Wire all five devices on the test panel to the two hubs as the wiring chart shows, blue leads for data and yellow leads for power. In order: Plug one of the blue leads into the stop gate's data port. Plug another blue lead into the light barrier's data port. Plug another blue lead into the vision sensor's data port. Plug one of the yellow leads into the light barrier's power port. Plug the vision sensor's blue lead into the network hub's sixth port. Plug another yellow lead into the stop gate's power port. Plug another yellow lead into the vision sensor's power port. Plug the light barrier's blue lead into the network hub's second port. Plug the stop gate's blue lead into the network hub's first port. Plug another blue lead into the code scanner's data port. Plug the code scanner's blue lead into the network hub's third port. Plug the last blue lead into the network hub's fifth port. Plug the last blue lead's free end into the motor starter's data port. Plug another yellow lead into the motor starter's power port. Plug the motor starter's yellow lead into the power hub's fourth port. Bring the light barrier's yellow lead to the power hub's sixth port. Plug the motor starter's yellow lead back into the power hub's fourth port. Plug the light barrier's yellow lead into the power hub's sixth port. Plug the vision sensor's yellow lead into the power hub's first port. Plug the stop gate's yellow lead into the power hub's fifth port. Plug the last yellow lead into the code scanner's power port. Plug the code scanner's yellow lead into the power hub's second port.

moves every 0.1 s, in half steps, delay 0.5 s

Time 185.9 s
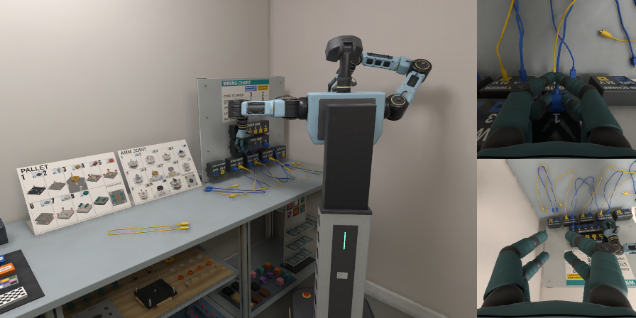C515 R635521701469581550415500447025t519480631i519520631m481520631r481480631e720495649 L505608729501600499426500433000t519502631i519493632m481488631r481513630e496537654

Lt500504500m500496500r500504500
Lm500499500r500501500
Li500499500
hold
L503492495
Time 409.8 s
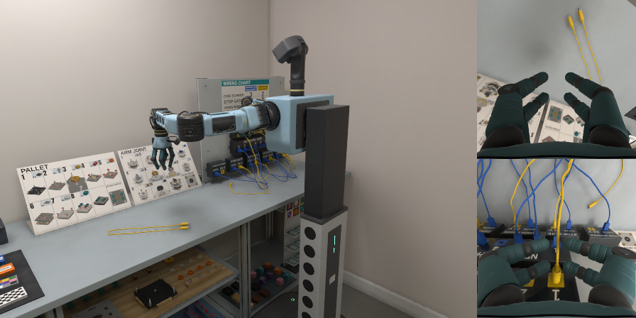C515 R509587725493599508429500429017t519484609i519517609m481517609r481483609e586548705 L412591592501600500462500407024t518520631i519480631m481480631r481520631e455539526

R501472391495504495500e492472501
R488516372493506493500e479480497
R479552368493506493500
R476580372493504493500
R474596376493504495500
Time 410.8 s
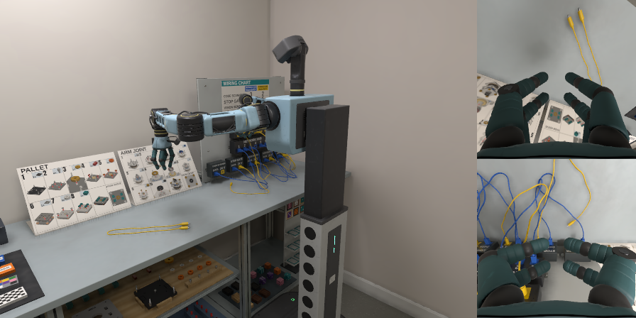C515 R507584694498600505427502432017t519484609i519517609m481517609r481483609e583544705 L412591591501600500462500407024t518520631i519480631m481480631r481520631e455538526

R468628426493504497500e453562449
R466626451493504497500
R469620472496504499500
R474606490496504499500
R481594497
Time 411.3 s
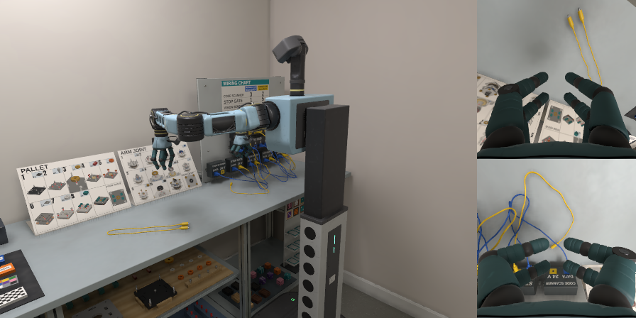C515 R501608671501600501425502434017t519484609i519517609m481517609r481483609e573555699 L412591591501600500462500407024t518520631i519480631m481480631r481520631e455538526

R489578498
R496564499
R500542500
R502522500
hold
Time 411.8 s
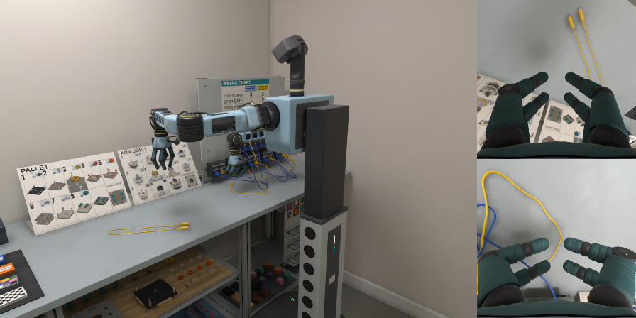C515 R494633663505600497423502436017t519484609i519517609m481517609r481483609e565567689 L412591592501600500462500407024t518520631i519480631m481480631r481520631e455539526

hold
hold
R499516506t500496500i500504500m500503500r500496500
R496532511500496500500
R496544511i500503500m500503500r500497500
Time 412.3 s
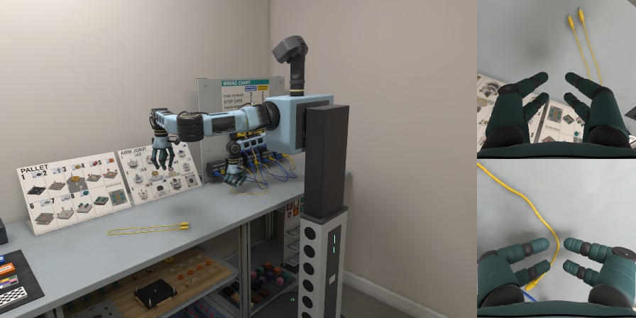C515 R493643662504600497423501436017t519484609i519517609m481517609r481483609e563571684 L412591592501600500462500407024t518520631i519480631m481480631r481520631e455539526

R497544509498496502500
R501536504
R503526504
R504516501
hold
hold
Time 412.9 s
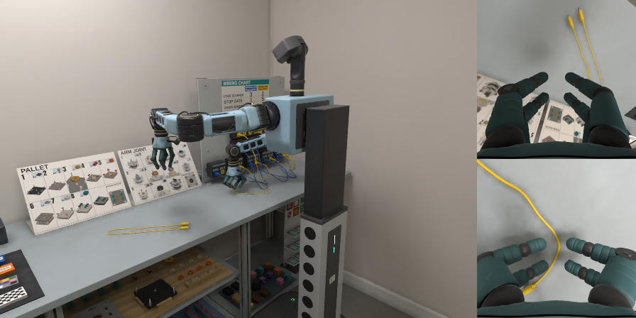C515 R492648664504600497424501435024t519480609i519520609m481519609r481480609e562572682 L412591592501600500462500407024t518520631i519480631m481480631r481520631e455539526

hold
hold
Rt500505500i500495500m500495500r500505500
hold
R502498500t500505500i500495500m500495500r500505500
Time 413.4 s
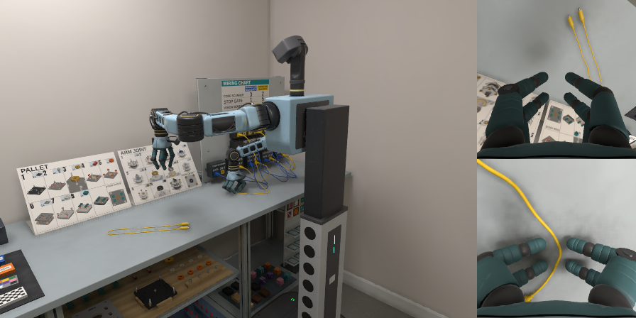C515 R492653665503600496424500435024t519480609i519520609m481520609r481480609e561574680 L412591592501600500462500407024t518520631i519480631m481480631r481520631e455539526

Rt500505500i500495500m500495500r500505500
Rt500505500i500495500m500495500r500505500
Rt500505500i500495500m500495500r500505500
Rt500505500i500495500m500495500r500505500
Rt500505500i500495500m500495500r500505500
Rt500505500i500495500m500495500r500505500
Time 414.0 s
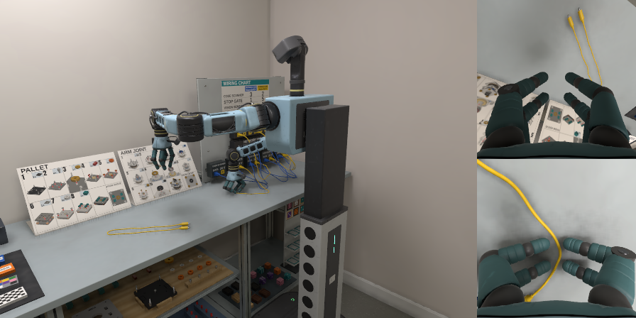C515 R492653665503600496424500435014t519485609i519515609m481515609r481485609e561574680 L412591592501600500462500407024t518520631i519480631m481480631r481520631e455539526

R504500499t500502500i500497500m500497500r500503500
Rt500502499i500497498m500497498r500503498
R504502499t500505497i500493495m500493495r500507495
Rt500507494i500489491m500490491r500511491
R502502500m500490492
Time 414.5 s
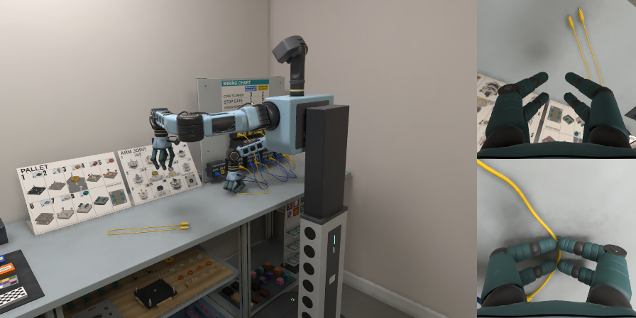C515 R492653665503600496424500435000t519493609i519508609m481508609r481492609e561574680 L412591592501600500462500407024t518520631i519480631m481480631r481520631e455539526

R502502500
Rr500510492
Rm500490493
hold
hold
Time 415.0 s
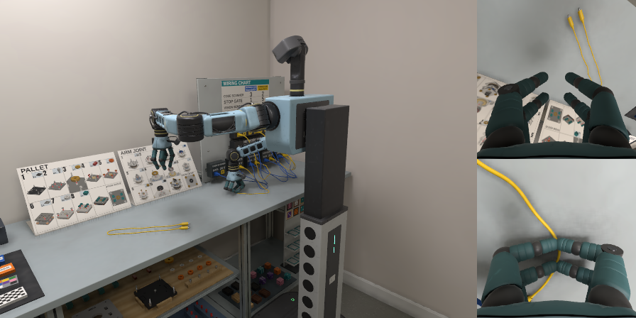C515 R492654665503600496424500435000t519495608i519506608m481506608r481495609e561575680 L412591592501600500462500407024t518520631i519480631m481480631r481520631e455539526

R514494484500496500500
R523486466500490500500
R536482448500484500500
R545482436500480500500
R552488429500476500500
R555494428500474500500
R556498430500474498500
